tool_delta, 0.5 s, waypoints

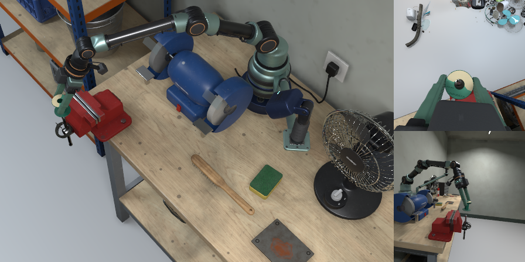R -355 1418 1038, -42 90 -13, -30 0 95, 48. Camera 1619, 3 83 55, 100 -3 0

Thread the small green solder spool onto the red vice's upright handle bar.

R487500532500500500496
